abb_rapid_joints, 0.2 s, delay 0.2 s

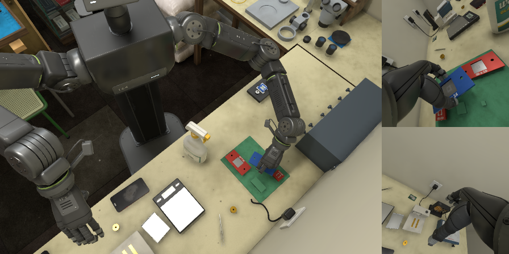R joints -16 140 30 106 -67 53 -137, 514 -240 1283, 0 0 -100, 100 0 0, 81, tips 13 -10 103, 18 89 104, 3 89 105, -11 90 102, -24 88 86. L joints 35 58 -43 84 93 -59 -53, 516 318 898, 0 0 -100, -51 86 0, 49, tips 13 -8 105, 20 -69 105, 6 -69 105, -9 -35 47, -18 -35 43. Torso joints 790. Base. Camera 683 -76 1903, -39 19 -90, 44 90 0
T_ROB_R: MoveAbsJ [-15.7,139.6,30.1,106.1,-67.3,53.1,-136.9], vmax, fine, tool0;
T_ROB_R: g_MoveTo 80.6;
T_ROB_R: Set_thumb [12.5,-10.3,103.3];
T_ROB_R: Set_index [17.8,89.0,104.3];
T_ROB_R: Set_middle [3.3,89.5,105.3];
T_ROB_R: Set_ring [-10.5,89.9,102.2];
T_ROB_R: Set_little [-23.7,87.8,85.8];
T_ROB_L: MoveAbsJ [35.0,58.1,-42.8,84.2,93.3,-59.2,-52.6], vmax, fine, tool0;
T_ROB_L: g_MoveTo 48.7;
T_ROB_L: Set_thumb [13.2,-8.0,104.7];
T_ROB_L: Set_index [19.7,-69.2,105.4];
T_ROB_L: Set_middle [5.5,-69.5,105.4];
T_ROB_L: Set_ring [-8.8,-35.4,47.2];
T_ROB_L: Set_little [-18.3,-35.0,42.8];
Set_torso [789.9];
Set_base [0.0,0.0,0.0];

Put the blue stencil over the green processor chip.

T_ROB_R: MoveAbsJ [-15.8,139.6,30.1,106.1,-67.4,53.0,-136.9], vmax, fine, tool0;
T_ROB_L: MoveAbsJ [20.6,74.6,-39.9,100.1,92.7,-42.2,-35.0], vmax, fine, tool0;
T_ROB_L: g_MoveTo 34.0;
T_ROB_L: Set_thumb [14.6,-29.9,101.6];
T_ROB_L: Set_index [18.8,-57.6,104.3];
T_ROB_L: Set_middle [5.3,-58.9,103.4];
T_ROB_L: Set_ring [-9.0,-35.5,47.1];
T_ROB_L: Set_little [-18.0,-35.0,42.6];
